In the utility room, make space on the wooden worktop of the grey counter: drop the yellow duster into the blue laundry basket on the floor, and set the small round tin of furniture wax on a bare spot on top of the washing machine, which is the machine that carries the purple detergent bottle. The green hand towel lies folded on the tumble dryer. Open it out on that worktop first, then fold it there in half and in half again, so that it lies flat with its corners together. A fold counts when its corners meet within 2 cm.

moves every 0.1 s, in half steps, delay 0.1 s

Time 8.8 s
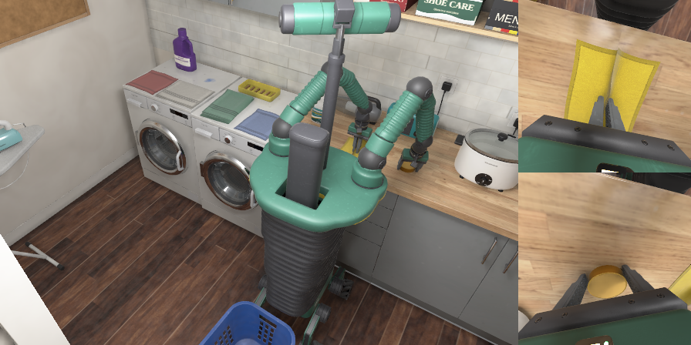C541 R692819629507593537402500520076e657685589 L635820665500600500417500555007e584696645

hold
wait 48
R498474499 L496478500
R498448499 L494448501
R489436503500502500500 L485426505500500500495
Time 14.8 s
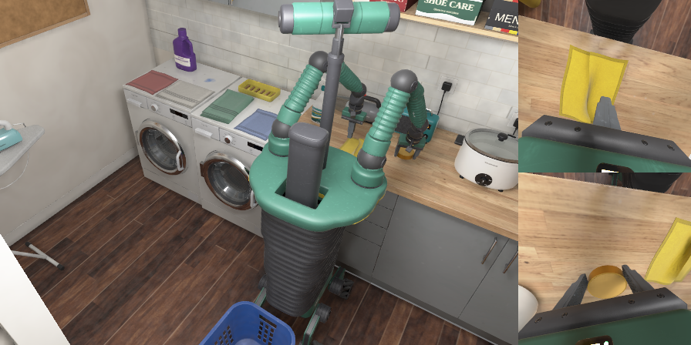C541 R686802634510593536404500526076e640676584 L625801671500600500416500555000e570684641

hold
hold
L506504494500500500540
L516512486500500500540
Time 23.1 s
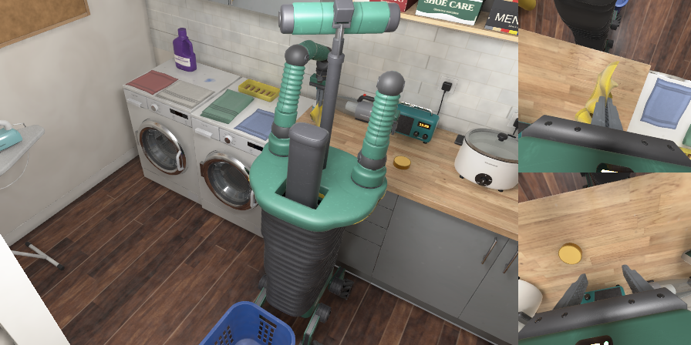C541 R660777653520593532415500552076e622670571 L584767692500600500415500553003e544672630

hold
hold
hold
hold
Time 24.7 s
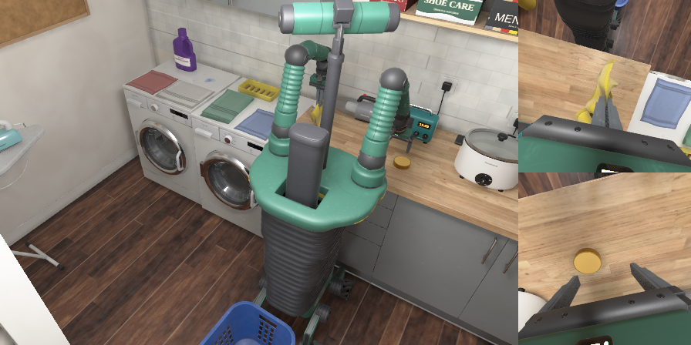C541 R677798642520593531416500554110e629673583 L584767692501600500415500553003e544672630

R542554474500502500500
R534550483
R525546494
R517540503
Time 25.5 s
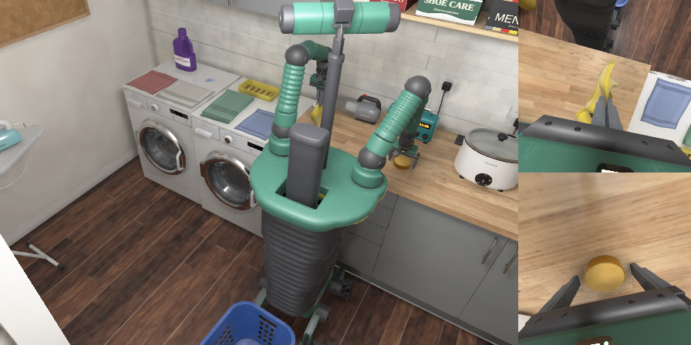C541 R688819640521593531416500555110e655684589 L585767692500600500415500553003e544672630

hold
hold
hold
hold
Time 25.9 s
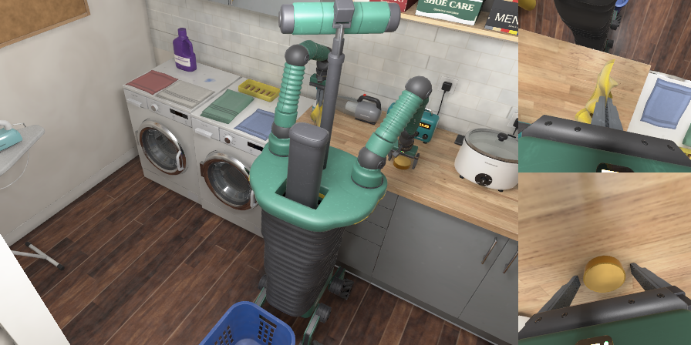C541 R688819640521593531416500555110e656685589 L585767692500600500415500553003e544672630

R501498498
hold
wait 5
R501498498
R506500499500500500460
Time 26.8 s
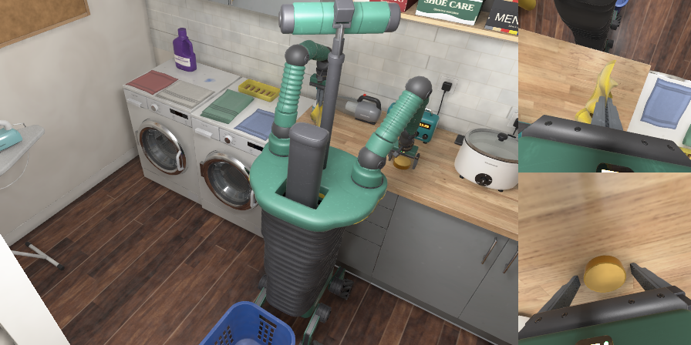C541 R688819640521593531416500555110e657685589 L585767692500600500415500552003e544672630

R503500499500500500460
R500498500500500500460
R498498499500500500460
R499498497500500500460
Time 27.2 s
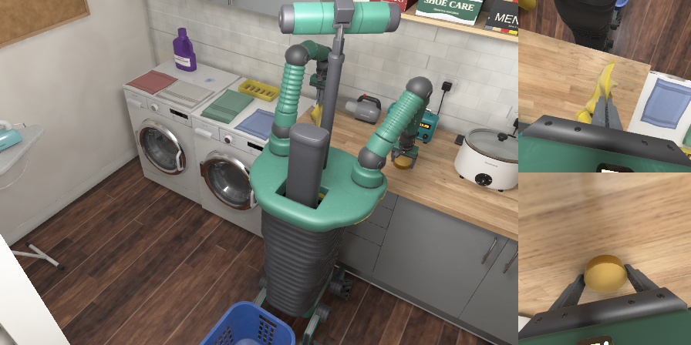C541 R689819640521593531416500555082e657685590 L585767692500600500415500553003e544672630

R498498499500500500490
R498498499500500500490
R498498499500500500490
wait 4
R492472490
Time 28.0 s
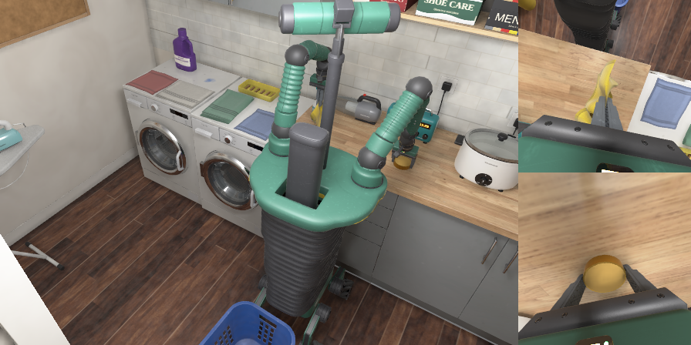C541 R689819640521593531416500555081e657685590 L585767692500600500415500553003e544672630

R487446483
R478432486
R467430496
R456432510
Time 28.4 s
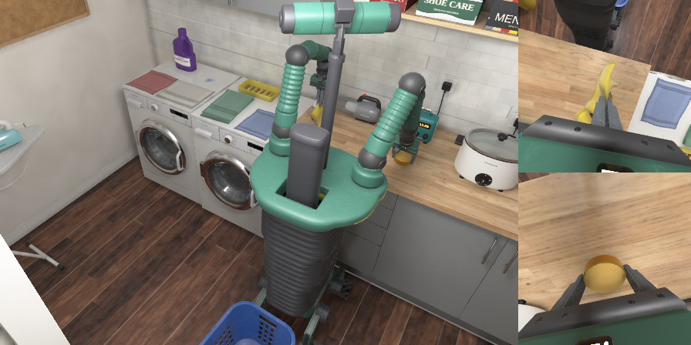C541 R686809638520593531417500555081e648679587 L585766692500600500415500552003e544672630

R450432523500498500500
R445432532
R441430534500498500500
R441430534
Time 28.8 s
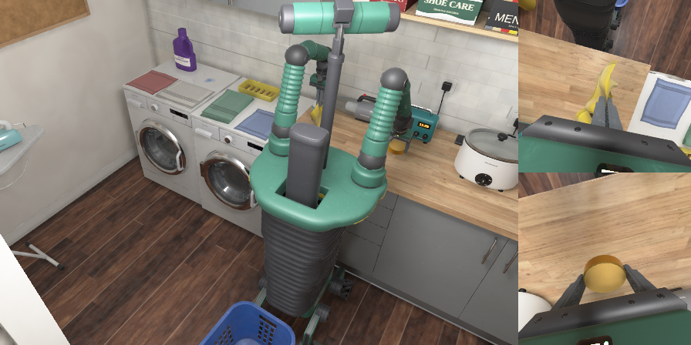C541 R675795643520593531416500554081e629673583 L585767692500600500415500552003e544672630

R442430532500498500500
R442430532500496500500
R446436530
R465460518
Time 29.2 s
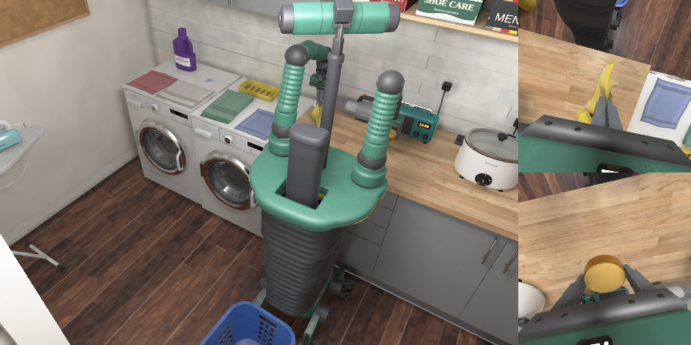C541 R663781651520593532415500552081e623671573 L584767692500600500415500553003e544672630

R487484506
hold
R500496500
B500501500
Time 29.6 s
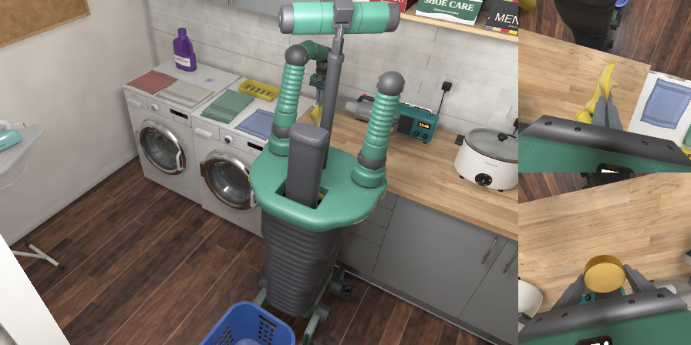C541 R660778652519593532415500552081e622670571 L584767692500600500415500553003e544672630

R499496497501500498500 B502509497
B506524493
R491496504 B509536490
B509539489
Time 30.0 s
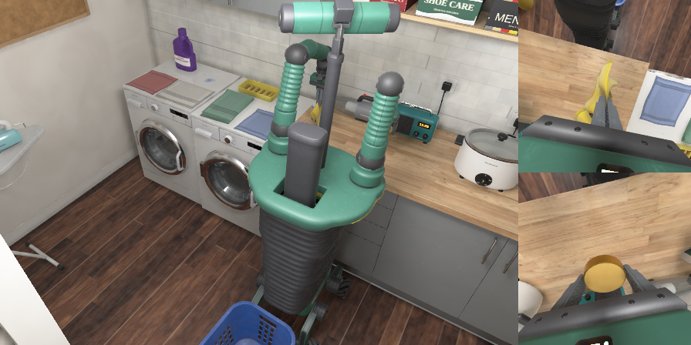C541 R659778654520593533416499554081e619670573 L584766695500600501416499554003e541672634

B507532491
B504517496
B501506499
B500508500
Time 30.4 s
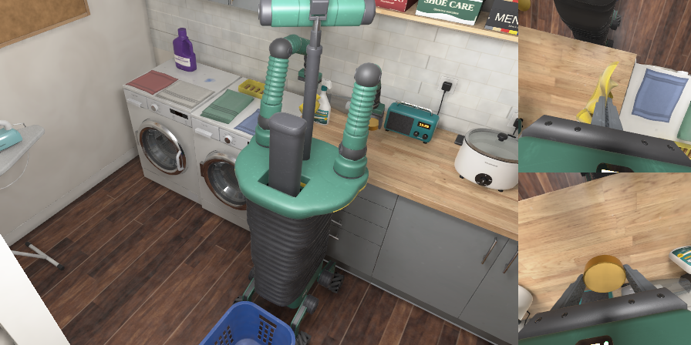C541 R646777665522593530417502555081e609670582 L572768708502600499417502555003e533672644

B500518500
B500529500
L479502515498498499500 B500539500
B500548500
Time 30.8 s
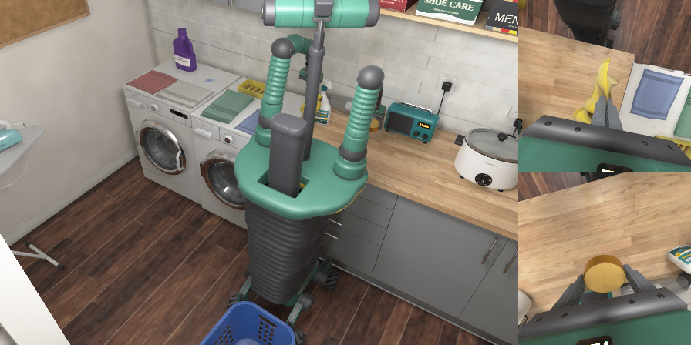C541 R645778666520593532417499555081e603670586 L571766708499600501417499556003e527672648

B500555500
B500559500
B500562500
B500564500
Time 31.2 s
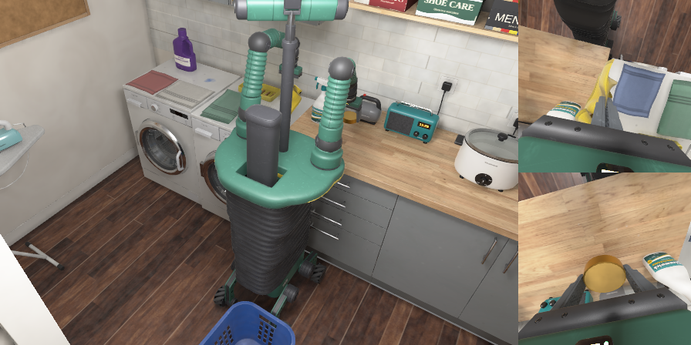C541 R620777682521593531417501555081e583670599 L546767724500600500416500555003e507672661

B500565500
L499498497 B500565500
B500564500
B500562500
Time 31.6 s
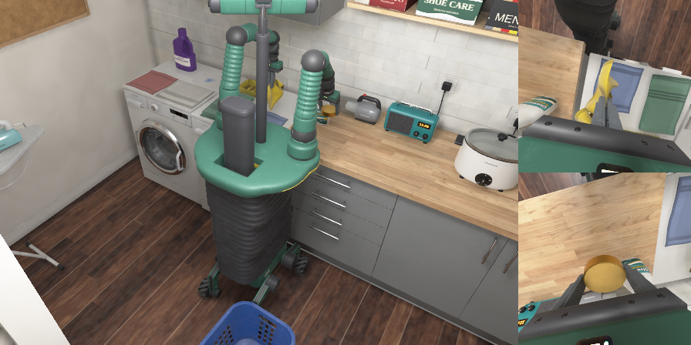C541 R596778698521593531417500555081e558670615 L522767740500600500417500555003e482672677

B500558500
B500552500
B500544501
B500537501
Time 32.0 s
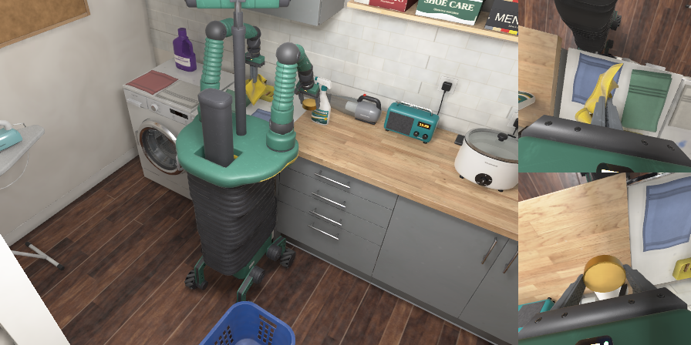C541 R574777712522593531417501555081e537670629 L500767754501600500416501555003e461672692

B500528500
B500519500
B500509500
B497504496
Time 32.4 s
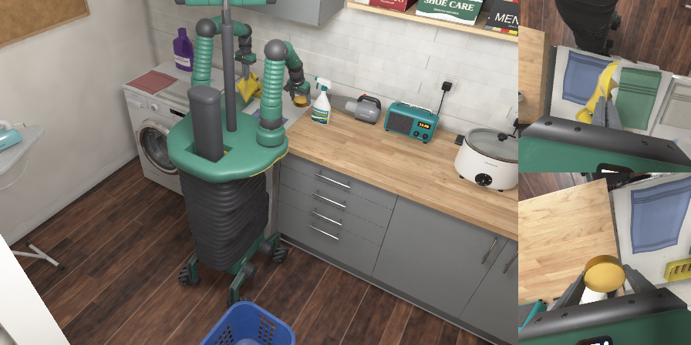C541 R565777718521593531417501555081e526670636 L491767760501600500416501555003e450672699

B490504485
B482509472
B474515459
B466519448
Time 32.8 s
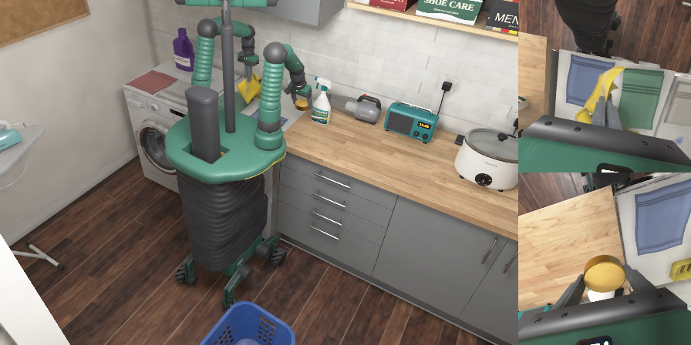C541 R566778708522593530420500560081e521670632 L495767755499600500420500560003e448672697

B460522439
B457525433
B455526429
B454526428
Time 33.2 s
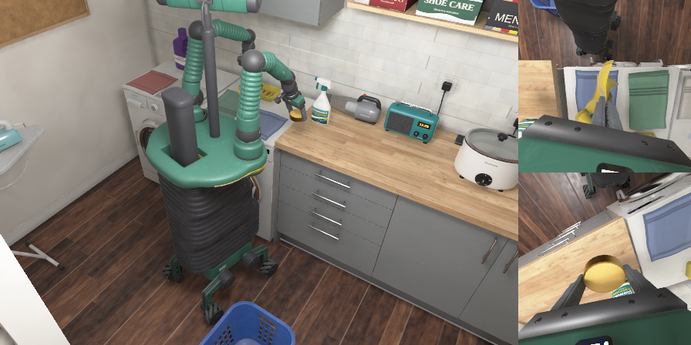C541 R557777680528593525433500574081e500670615 L495766740500600500433500574003e440672693

B456525430
B459523435
B464520443
B470516454
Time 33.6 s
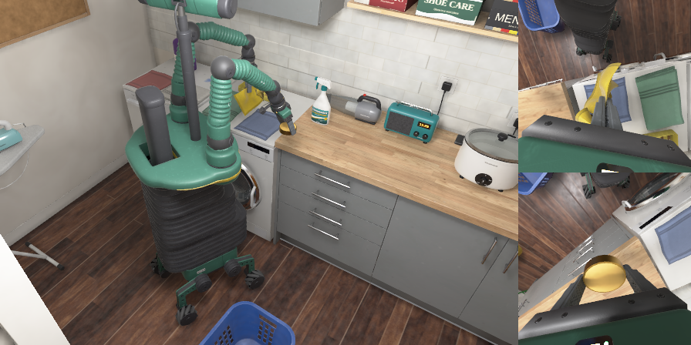C541 R542777653533593519450500587081e473670600 L495766724500600500450500587003e431672689

B478512466
B486507479
B495503491
B500500495
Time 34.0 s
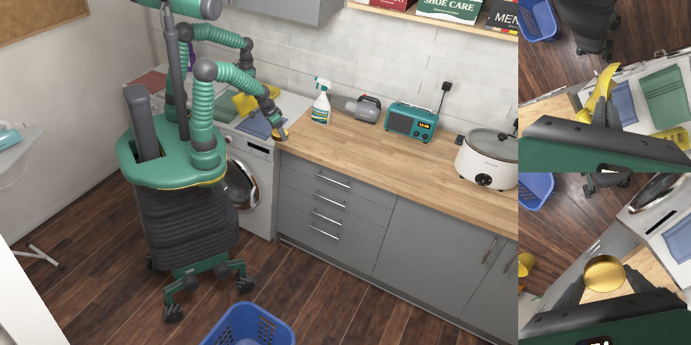C541 R533777642535592515459501591081e457670595 L493766718500600500458500591003e426672688

B501499491
B501498484
B501498476
B500498469
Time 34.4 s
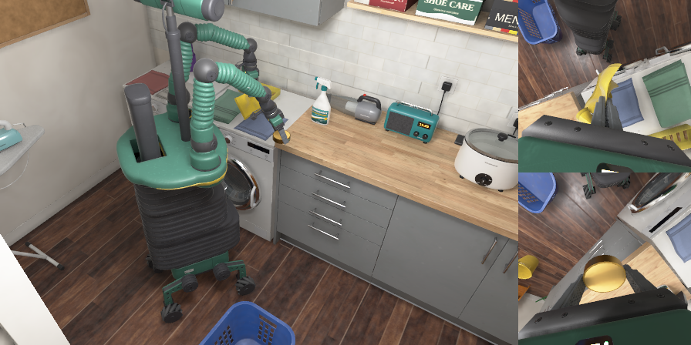C541 R535778637535593514462501593081e456670594 L498767714500600500462500592003e428672688

B500498463
B500498457
B500497452
B500497446
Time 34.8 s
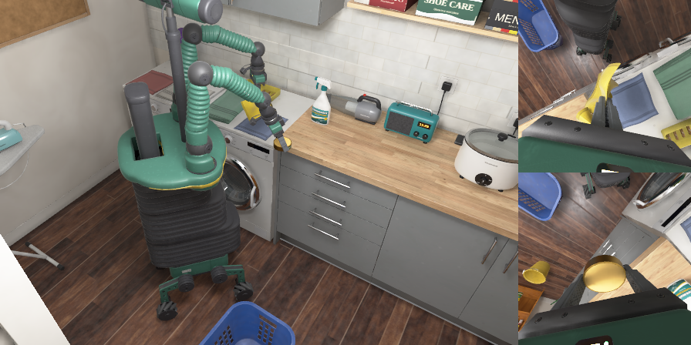C541 R536778622536593510474500597081e452670589 L508767702500600500474500596003e435672685

B501497441
B501496436
B500495432
B500495429
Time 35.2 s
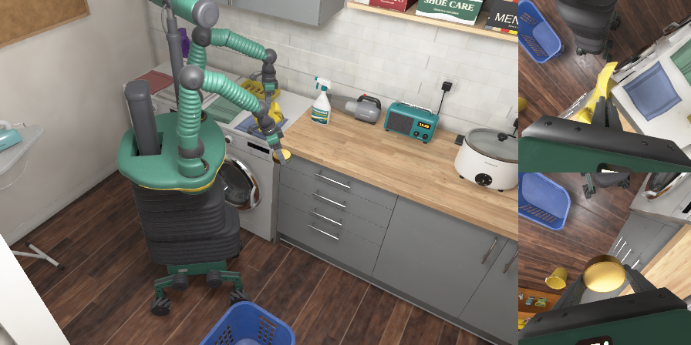C541 R533778598538593502493500600081e445670581 L521767682500600500492500600003e445672679

B501496426
B501496423
B500495421
B500495419
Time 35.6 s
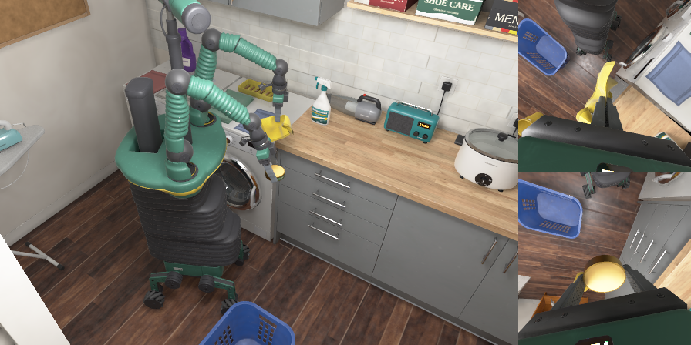C541 R523778569537593494516500599081e434670574 L531767654500600500516500599003e457672670

B501495418
B501495418
B500495418
B500495419
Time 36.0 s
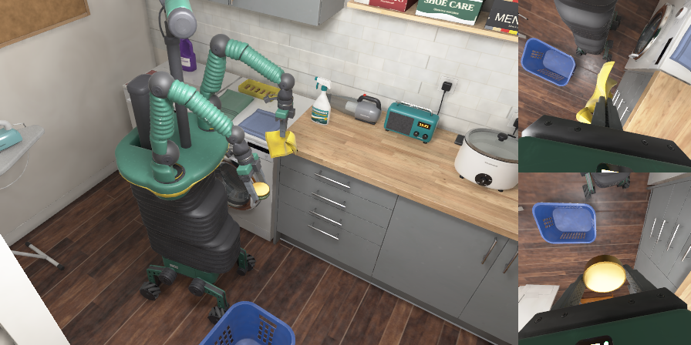C541 R505778542534593485541500591081e421670569 L535767622500600500540500592003e467672656

B501495421
B501495423
B500495425
B500495428
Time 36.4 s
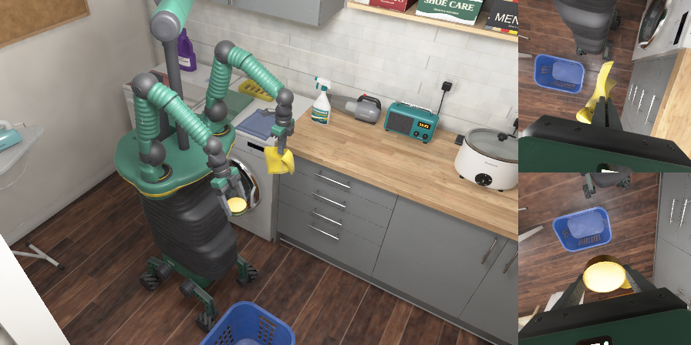C541 R482778521530593477562500579081e407670568 L530767591500600500561500579003e473672640

B501496432
B501496436
B500497440
B500497445
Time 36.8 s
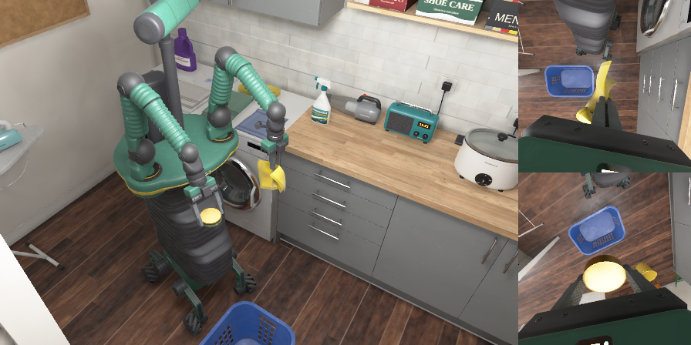C541 R459778508524593471577500564081e394670569 L521767566500600500577500564003e475672626

B500497451
B500497456
B500498462
B501498469
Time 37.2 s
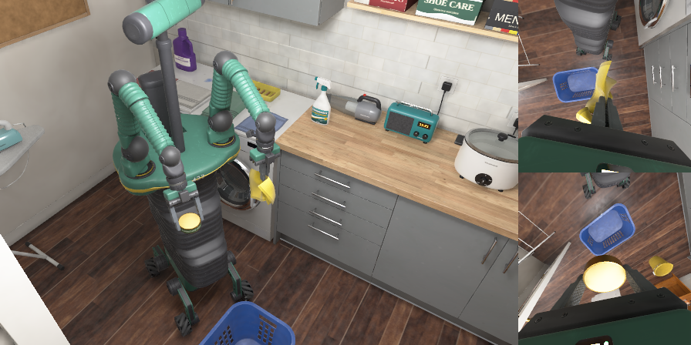C541 R441778502519593468585500552081e386670573 L511767551500600500585500552003e474672616

B501498475
B500499481
B500500489
B500500496
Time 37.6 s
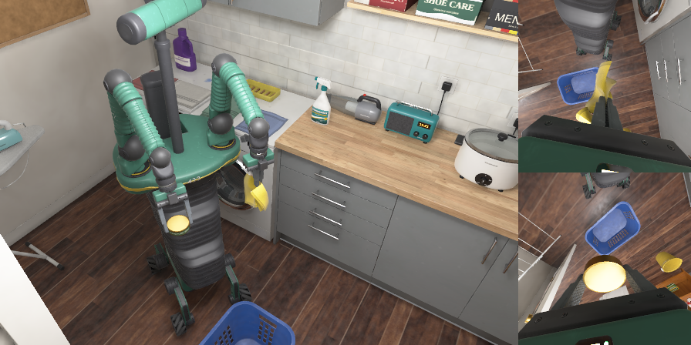C541 R432778499517593466589500546081e382670574 L505767543500600500589500546003e473672611

hold
hold
hold
hold
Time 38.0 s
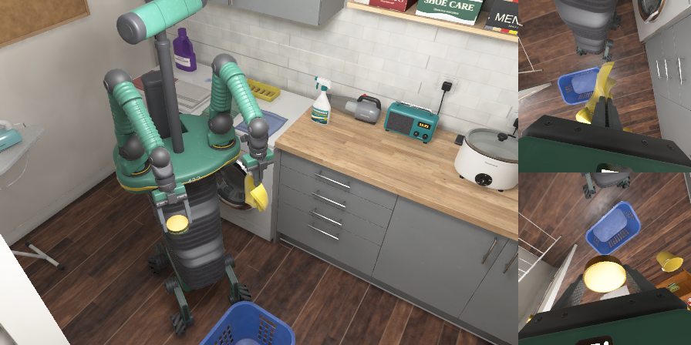C541 R432778500517593466589500545081e382670575 L505767543500600500589500546003e473672610

hold
hold
hold
hold
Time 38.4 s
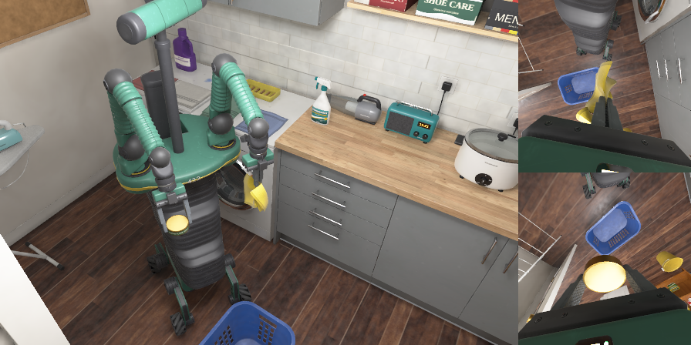C541 R432778500517593466589500545081e382670575 L505767543500600500589500546003e473672610

hold
hold
hold
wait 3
Le493500496
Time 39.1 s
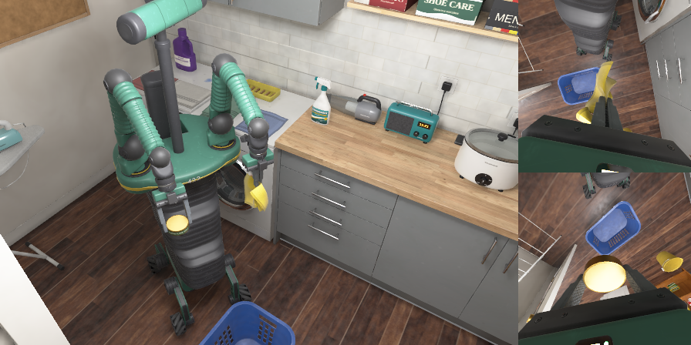C541 R432778500517593466589500545081e382670575 L505767543500600500589500546003e473672610

hold
Le488500493
hold
Le486502492
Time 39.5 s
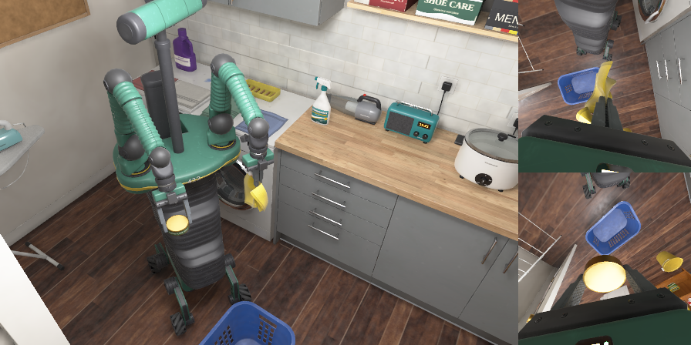C541 R432778500517593466589500545081e382670575 L505767543500600500589500546003e472672609

hold
L495528492497500498500e491504480
L492570479493500496500
L489596468491500495500
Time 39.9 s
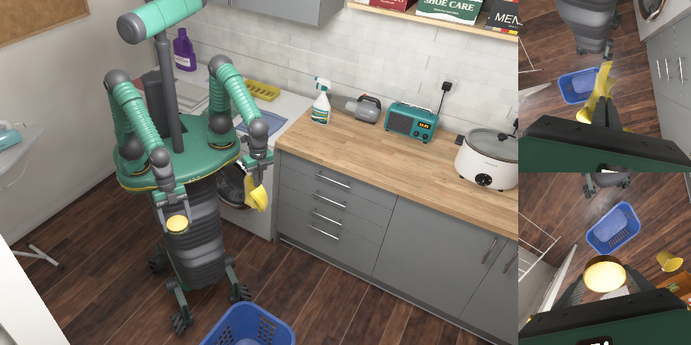C541 R432777500517593466589500545081e382670575 L505769543500600499589500546003e469672607

L489602465490500494500
L488604467489500495500
L488602467489500495500
L489600468487500494500
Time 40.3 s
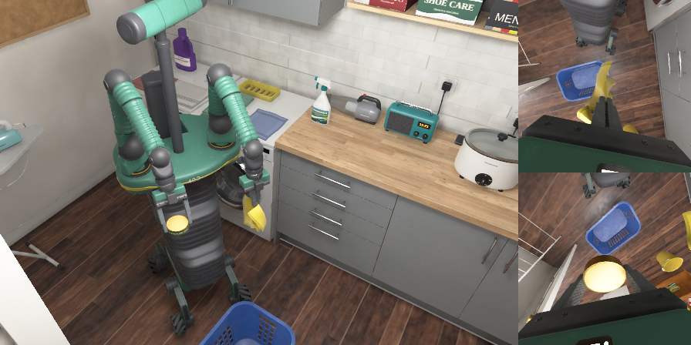C541 R432778499517593466589500545081e382670575 L503791535504600493589500546003e469676595

L489602468487502494500
L489602468489502495500
L489602468489500495500
L488602467487500494500
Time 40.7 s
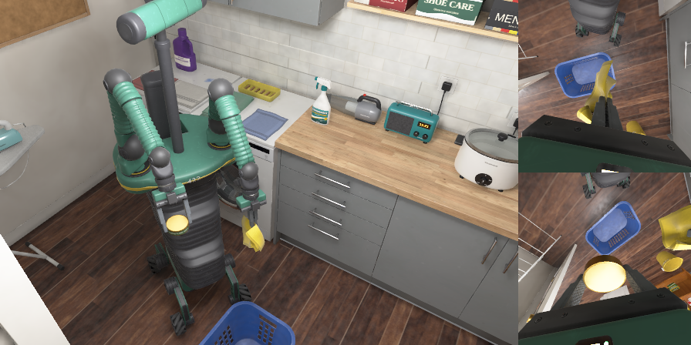C541 R432778500517593466589500545081e382670575 L501813528507599486589500545003e471685581

L488602467487500494500
L488600467489500495500
L486600466489500495500
L486602466489500495500
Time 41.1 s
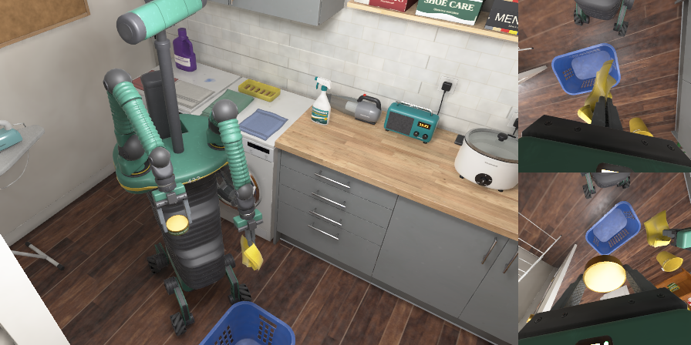C541 R432778500517593466589500545081e382670575 L499836521511597479589499545003e475699567

L488602467487500494500
L488602467486500496500
L486600466488500497500
L486600466489500495500
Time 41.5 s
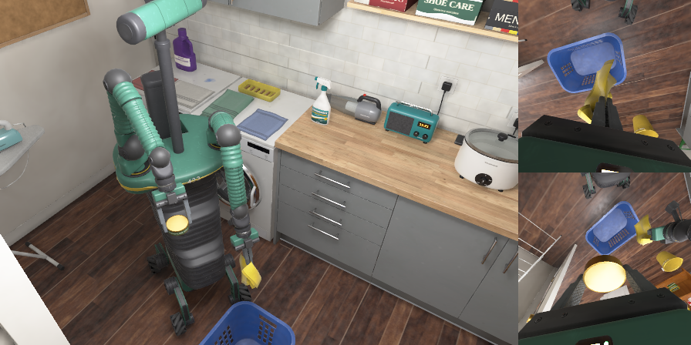C541 R432778499517593466589500545081e382670575 L497858514515595472589499545003e478718555

L487602464489500495500
L486602466488500497500
Re502500501 L486600466488500497500e500616493
L488600467489500495500
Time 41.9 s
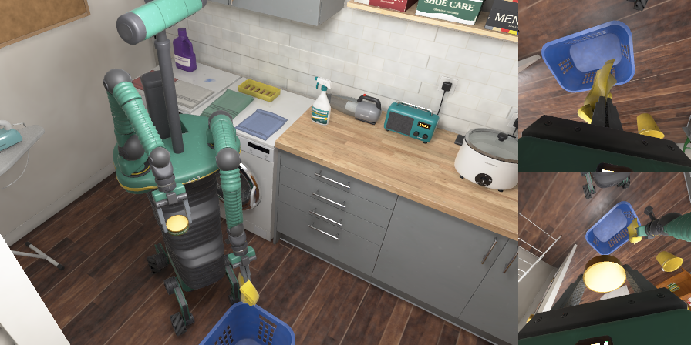C541 R432778499517593466589500545081e381670575 L494880506518592466589499545003e477742550

L488600467487500494500
L486602466486500496500
L489600465488500497540
L491568476492500497540
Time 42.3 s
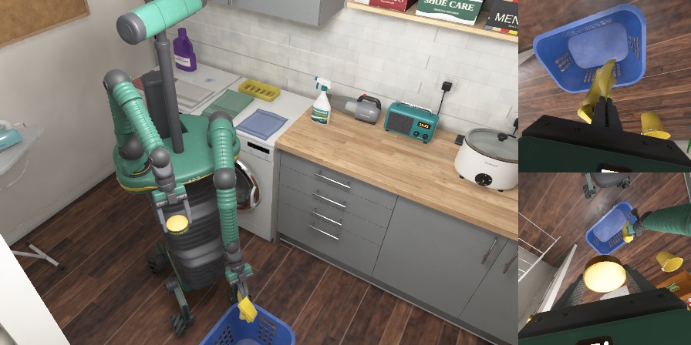C541 R432778500517593466589500546081e381670575 L492902499522588459589499545003e472768551

L494524491496500500540
L497498498497500501540
L499492502497500501538
hold
